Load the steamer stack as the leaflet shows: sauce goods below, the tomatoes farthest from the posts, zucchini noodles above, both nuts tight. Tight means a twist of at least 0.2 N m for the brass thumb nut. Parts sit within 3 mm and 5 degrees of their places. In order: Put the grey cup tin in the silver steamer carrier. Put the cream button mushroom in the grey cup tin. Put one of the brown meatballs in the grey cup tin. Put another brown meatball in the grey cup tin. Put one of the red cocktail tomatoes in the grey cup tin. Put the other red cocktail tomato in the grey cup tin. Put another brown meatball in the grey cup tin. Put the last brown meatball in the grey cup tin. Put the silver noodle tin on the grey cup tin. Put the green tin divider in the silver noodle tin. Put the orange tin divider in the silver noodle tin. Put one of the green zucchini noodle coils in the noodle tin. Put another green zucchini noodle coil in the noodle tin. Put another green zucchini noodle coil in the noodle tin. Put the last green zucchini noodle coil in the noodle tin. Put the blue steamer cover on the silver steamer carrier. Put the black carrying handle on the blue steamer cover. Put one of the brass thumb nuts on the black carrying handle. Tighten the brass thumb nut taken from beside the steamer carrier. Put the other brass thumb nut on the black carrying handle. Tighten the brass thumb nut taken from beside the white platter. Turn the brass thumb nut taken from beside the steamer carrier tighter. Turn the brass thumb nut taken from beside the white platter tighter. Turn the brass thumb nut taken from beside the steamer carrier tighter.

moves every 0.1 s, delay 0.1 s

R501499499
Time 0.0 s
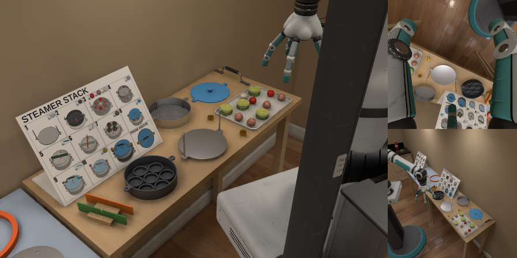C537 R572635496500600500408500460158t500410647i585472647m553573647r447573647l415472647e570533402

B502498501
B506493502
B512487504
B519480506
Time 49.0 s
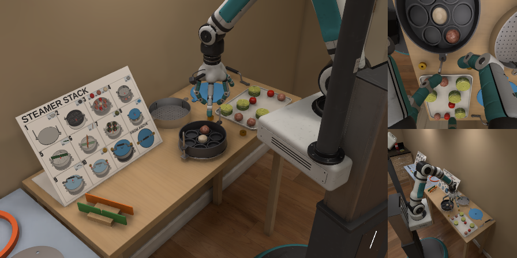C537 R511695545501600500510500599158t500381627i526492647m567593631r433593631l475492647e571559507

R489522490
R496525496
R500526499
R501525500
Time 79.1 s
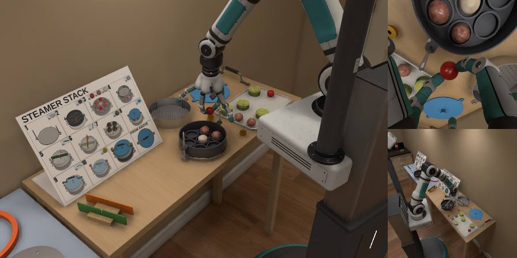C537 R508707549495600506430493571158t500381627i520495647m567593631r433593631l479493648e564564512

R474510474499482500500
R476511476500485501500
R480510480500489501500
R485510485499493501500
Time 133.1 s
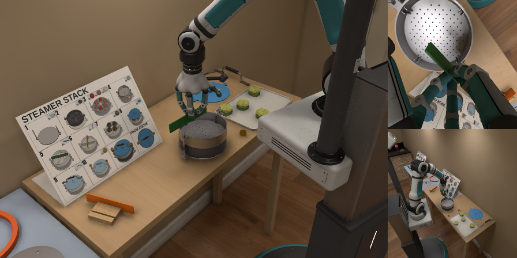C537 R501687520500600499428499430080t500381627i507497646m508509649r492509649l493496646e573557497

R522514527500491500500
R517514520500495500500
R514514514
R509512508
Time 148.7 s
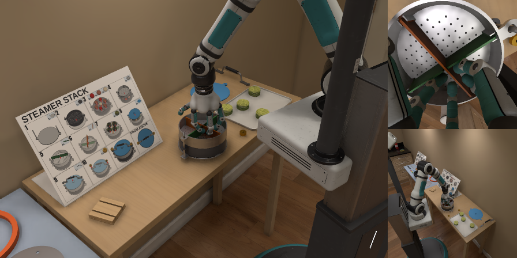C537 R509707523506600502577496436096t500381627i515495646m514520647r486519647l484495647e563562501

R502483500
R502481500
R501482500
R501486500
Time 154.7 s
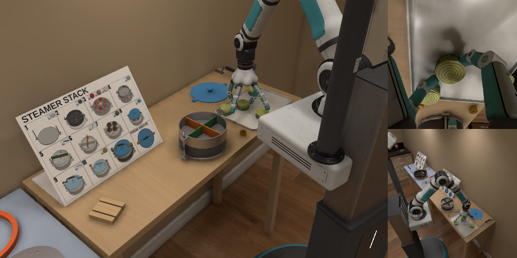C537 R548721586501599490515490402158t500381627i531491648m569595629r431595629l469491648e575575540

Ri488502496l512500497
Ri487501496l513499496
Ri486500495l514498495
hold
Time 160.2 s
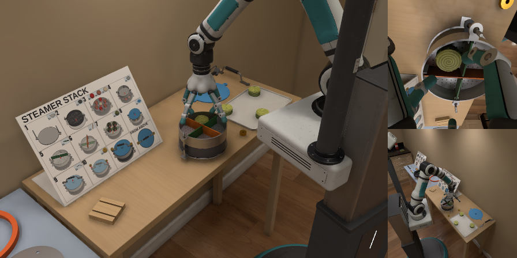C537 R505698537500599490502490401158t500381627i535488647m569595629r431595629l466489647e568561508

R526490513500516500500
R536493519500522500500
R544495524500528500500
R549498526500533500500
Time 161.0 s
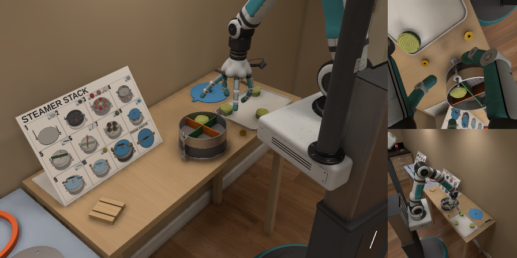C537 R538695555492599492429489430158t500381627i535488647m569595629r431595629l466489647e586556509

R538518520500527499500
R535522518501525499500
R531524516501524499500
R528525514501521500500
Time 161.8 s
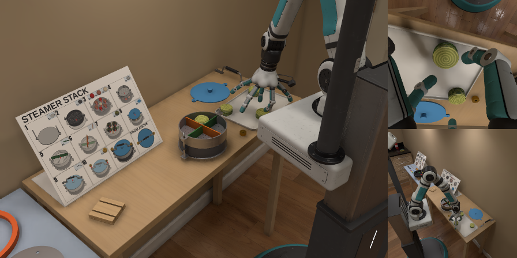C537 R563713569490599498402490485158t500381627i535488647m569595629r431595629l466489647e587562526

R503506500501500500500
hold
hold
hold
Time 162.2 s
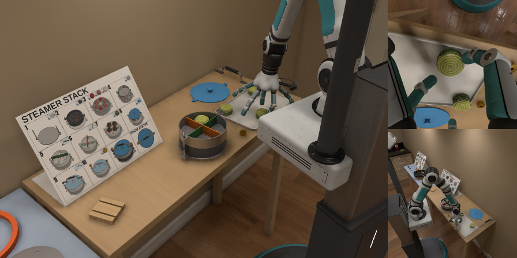C537 R564716570490599498402490485158t500381627i535488647m569595629r431595629l466489647e587563528

hold
R501503499
R501507499
R500509499
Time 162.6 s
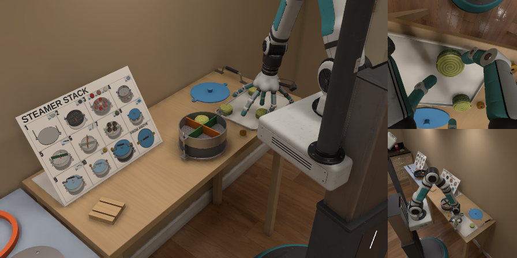C537 R564717570490599498402490485158t500381627i535488647m569595629r431595629l466489647e586564529

R500508499
R501506499
R501504499
R501502499
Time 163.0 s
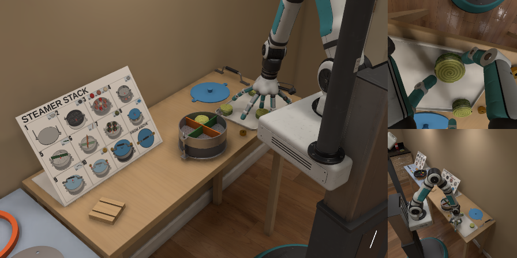C537 R563721569490599498402490485158t500381627i535488647m569595629r431595629l466489647e585565532

hold
hold
R501499500
Ri492503500l507503500
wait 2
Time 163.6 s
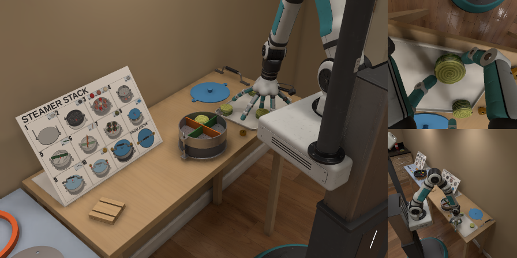C537 R563721569490599498402490485158t500381627i532489647m569595629r431595629l468490647e585565532

Ri493502498l508502498
Ri489502497l511502497
Ri487502495l513501495
Rl513500495
Ri487501495l514499495
Ri486500495
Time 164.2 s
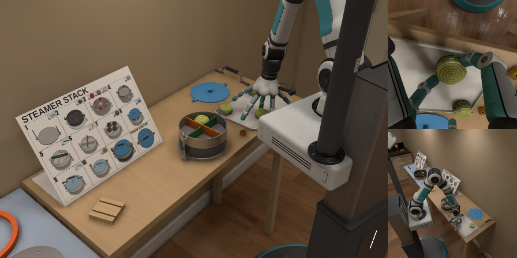C537 R563721569490599498402490485158t500381627i530491648m569595629r431595629l470491648e585565532

hold
hold
R500495498
R499490497
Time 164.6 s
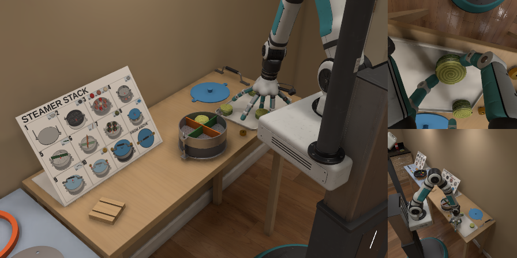C537 R563721569490599498402490485158t500381627i530491648m569595629r431595629l470490648e585565531

R495484494
R490479490
R485474485500501500500
R481472482
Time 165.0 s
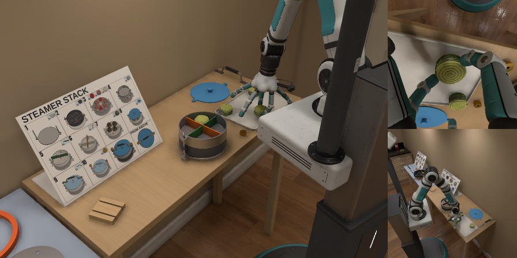C537 R560713566490599499402490485158t500381627i530490648m569595629r431595629l470490648e586560522

R479473480500501500500
R478476480499501501500
R476479479499501501500
R474483477499501500500
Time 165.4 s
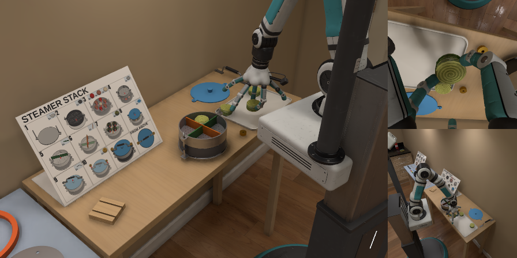C537 R550702558490599499401490487158t500381627i530490648m569595629r431595629l470490648e588555509

R472487474500502500500
R470490473500502501500
R468493471
R467496470499501501500
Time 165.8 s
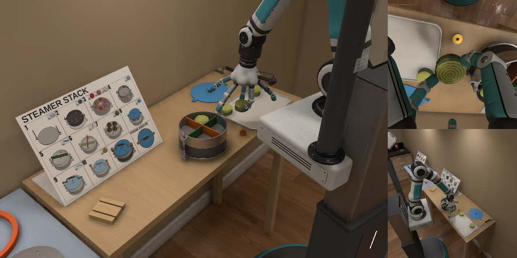C537 R537697546490600500401490489158t500381627i530490648m569595629r431595629l470490648e587554502

R468498471499502501500
R470500473
R474501477
R479501481499501501500
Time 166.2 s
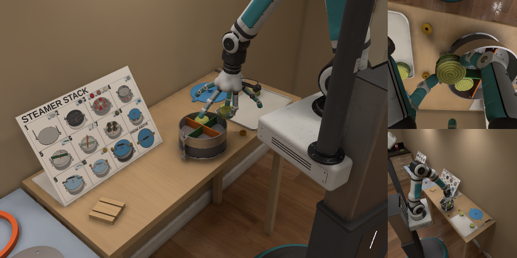C537 R523697533490599500401490491158t500381627i530490648m569595629r431595629l470490648e582554500

R485502486
R489504490
R495508495500500500500
R499512498
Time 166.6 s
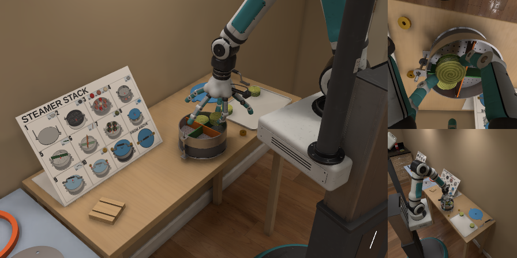C537 R516698528490599499401490492158t500381627i530490648m569595629r431595629l470490648e577556500

R501512500
R502510500
R502505500
hold
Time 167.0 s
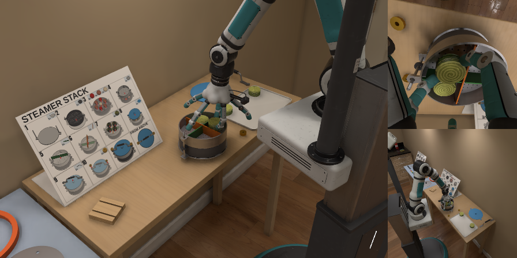C537 R516704527490600499401490492158t500381627i530490648m569595629r431595629l470490648e574557502

hold
R501502500
R500505500
R500505500
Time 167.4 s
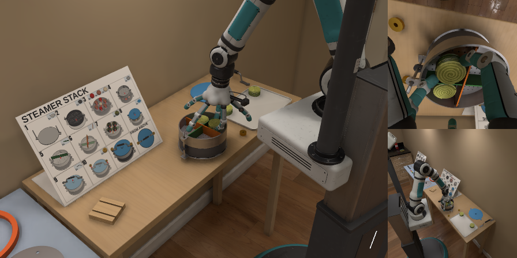C537 R516705527490599499401490492158t500381627i530490648m569595629r431595629l470490648e573558502

R501504500
hold
hold
hold
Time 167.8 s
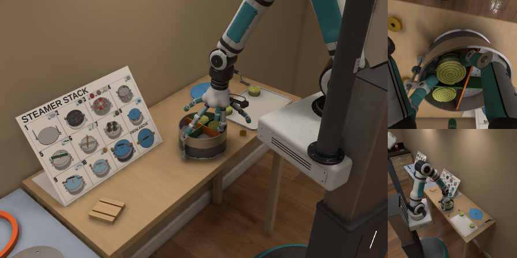C537 R516706527490599499401490492158t500381627i530490648m569595629r431595629l470490648e571558503

Ri507498500l493498500
R501499500
Ri506498499l494498499
hold
Ri500500499l500500499
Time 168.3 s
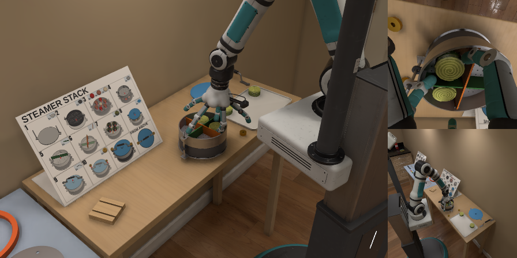C537 R515706528490599499401490492158t500381627i536488647m569595629r431595629l464488647e571558503

Ri499500500l501501500
hold
hold
hold
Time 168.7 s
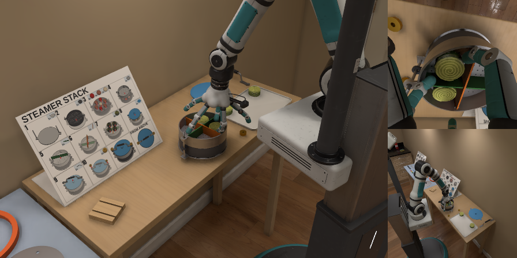C537 R515706528490599499401490492158t500381627i536488647m569595629r431595629l464488647e571558503

R501492500
R501484500
R502480500500502500500
R503479501500504500500
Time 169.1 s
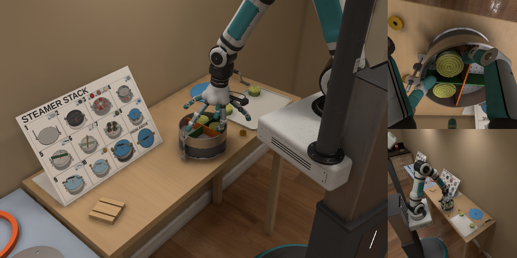C537 R515702528490599499401490492158t500381627i535488647m569595629r431595629l465489647e576556501

R505482506500506500500
R509487514500508500500
R514491525500511500500
R518493533500514500500
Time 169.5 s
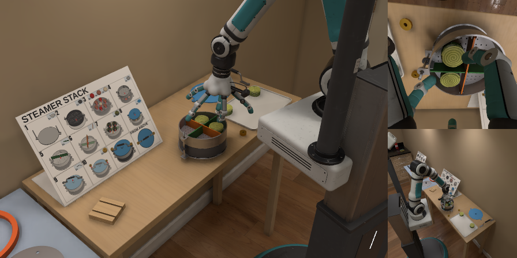C537 R518695532490599500401490503158t500381627i535488647m569595629r431595629l465489647e582554500

R521495537500516500500
R522497539500518500500
R522498539501518500500
R521499538501518500500
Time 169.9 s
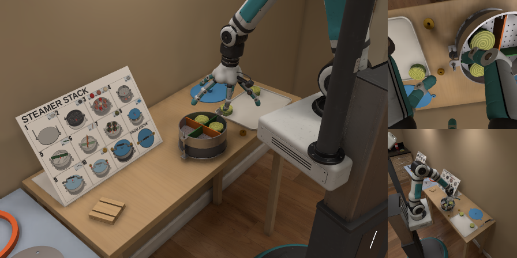C537 R527693549490599502405489528158t500381627i535488647m569595629r431595629l465489647e584555504

R520500536500519500500
R520500536500519499500
R521501536501518499500
R520502535501518500500
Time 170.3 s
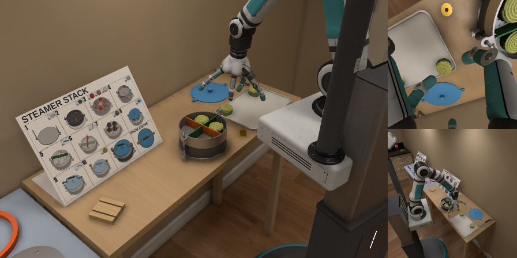C537 R535694565491600505416490554158t500381627i535488647m569595629r431595629l465489647e584556510

R520503534501518500500
R520504535501518500500
R520506535501518500500
R520508535501518499500
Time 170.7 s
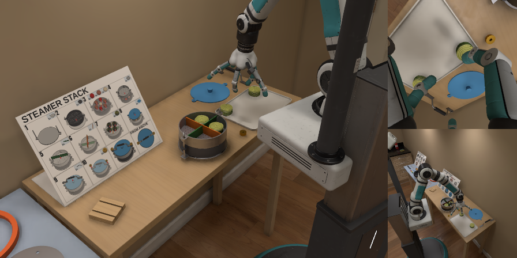C537 R543696581493599507434490575158t500381627i535488647m569595629r431595629l465489647e584559519

R520510535500519499500
R520513535500519500500
R520516536501518500500
R520519535501517500500
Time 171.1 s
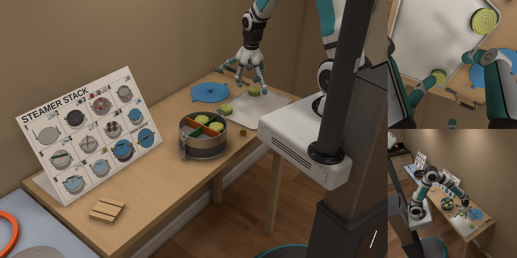C537 R552701597495600509458490590158t500381627i535488647m569595629r431595629l465489647e584565530

R519520533501516500500
R518520530501515500500
R515518525501511500500
R511515519501507500500
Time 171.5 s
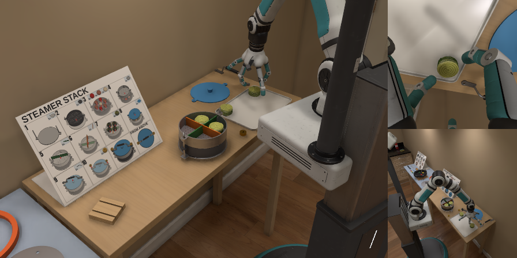C537 R559710611498600510480490598158t500381627i535488647m569595629r431595629l465489647e584573542

R507512512
R504509507
R503505502
hold
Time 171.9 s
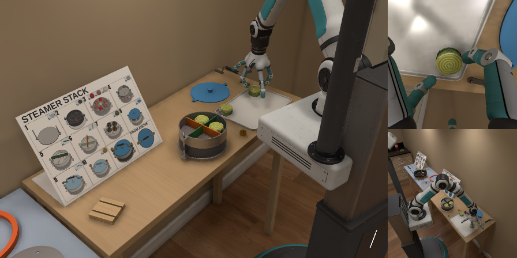C537 R562716617498599510485490598158t500381627i535488647m569595629r431595629l465489647e584577546

hold
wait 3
R500499499
hold
hold
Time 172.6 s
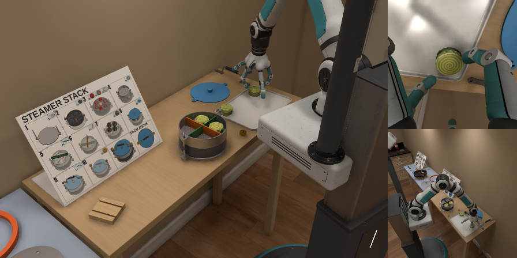C537 R562716616498599510484489598158t500381627i535488647m569595629r431595629l465489647e584577546

hold
R501503498
R501507498
R500509498
R500509498
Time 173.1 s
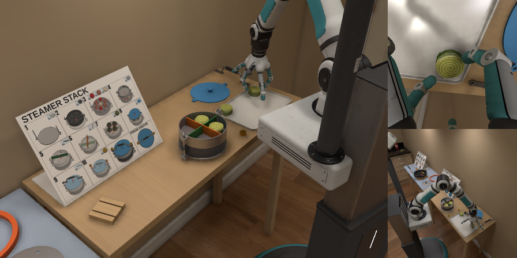C537 R562719616498599510484489598158t500381627i535488647m569595629r431595629l465489647e583578547

R501506499
R501504499
hold
hold
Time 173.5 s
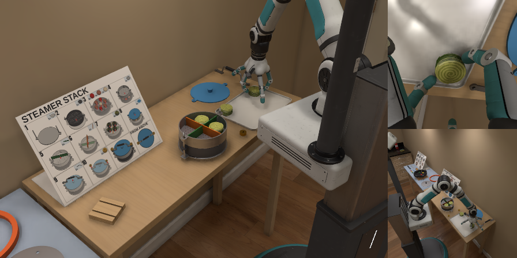C537 R562721616498599510484489598158t500381627i535488647m569595629r431595629l465489647e583579548

R501499500
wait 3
Ri492503500l508502500
hold
hold
Ri493502499l507502499
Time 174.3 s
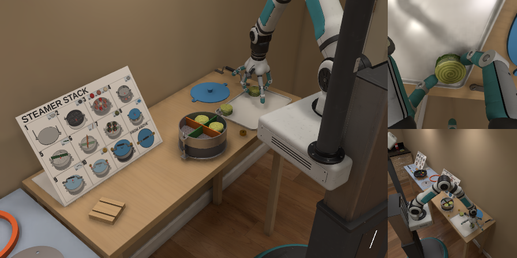C537 R562721616498599510484489598158t500381627i531490648m569595629r431595629l469490648e583579548

Ri489502497l510503497
Ri488502496l512503496
Ri487501495l513503495
Ri487501495l513501495
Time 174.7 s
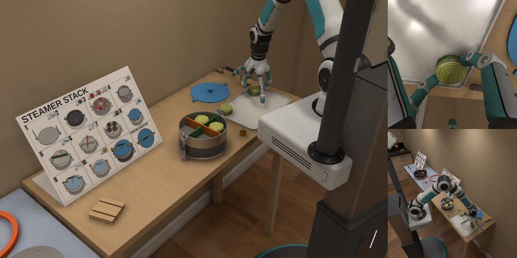C537 R562721616498599510484489598158t500381627i530491648m569595629r431595629l469492648e583579548

Ri486500495l514500495
hold
hold
R500495497
R498489494
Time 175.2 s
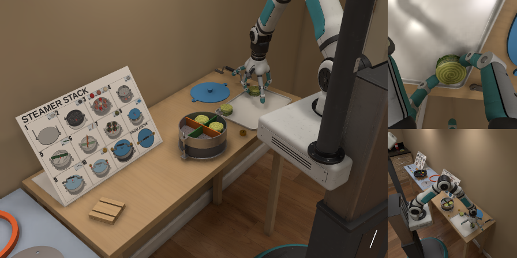C537 R562721616498599510484489598158t500381627i530491648m569595629r431595629l470491648e583579548

R495484489
R492480484
R488475478500501500500
R485471472
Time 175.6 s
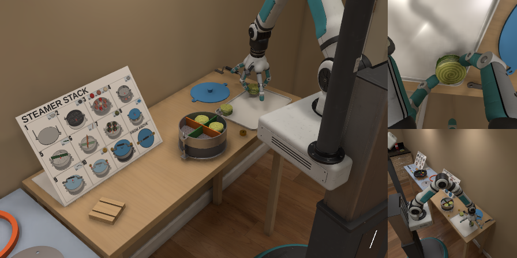C537 R559713610498599511485489598158t500381627i530490648m569595629r431595629l470491648e583572540

R483468467
R481468465499501500500
R480471464
R479474463
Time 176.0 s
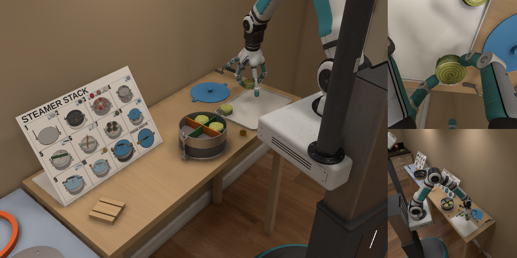C537 R551700596498599511486489598158t500381627i530490648m569595629r431595629l470491648e583562525

R478477460499501500500
R477480458
R477483456500501500500
R476486455
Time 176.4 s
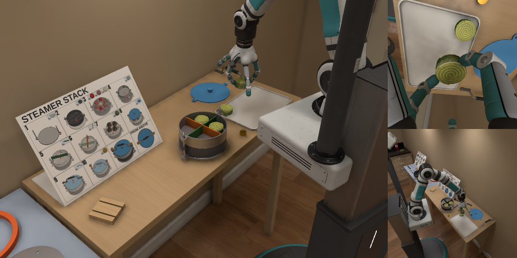C537 R541691578499599511487489599158t500381627i530490648m569595629r431595629l470491648e585556511

R475490454499501500500
R475493454
R475495454499501501500
R475497454
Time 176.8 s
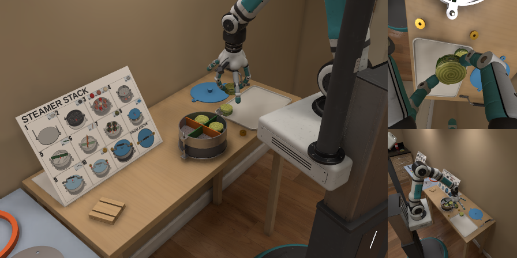C537 R529687558500599511489489599158t500381627i530490648m569595629r431595629l470491648e585554501

R475499453499501501500
R474500454
R475502455499501500500
R477503457
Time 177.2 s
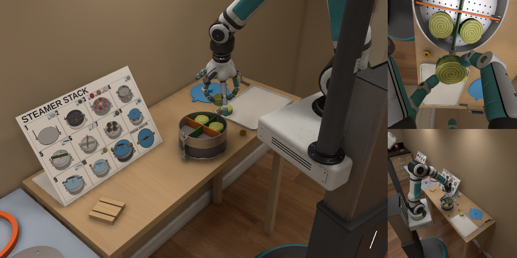C537 R518686537499599511490489599158t500381627i530490648m569595629r431595629l470491648e583554496

R479505461
R481506466499501501500
R485508473
R489511480
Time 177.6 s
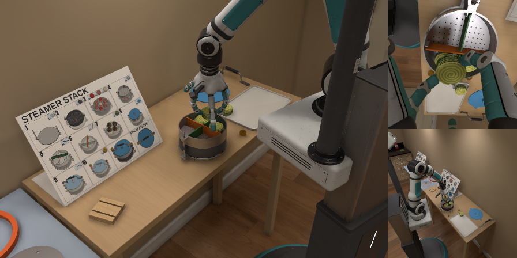C537 R509689521500599511492489599158t500381627i530490648m569595629r431595629l470491648e578555494

R494516488
R498519495
R500521499
R501521500
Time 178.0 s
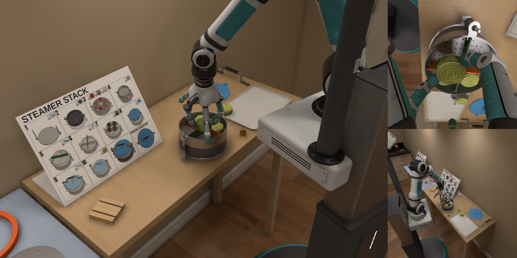C537 R506697516499599510492490599158t500381627i530490648m569595629r431595629l470491648e570558494

R501516500
R502510500
R502505500
hold
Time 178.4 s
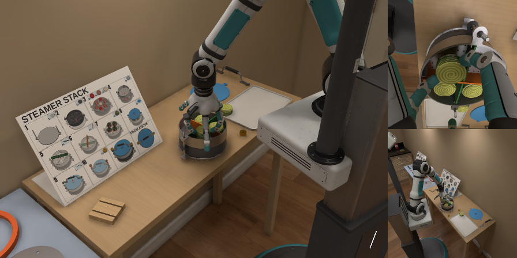C537 R506703516499599510492490599158t500381627i530490648m569595629r431595629l470491648e566559495

R501499500
hold
R501499500
R501502500
R501505500
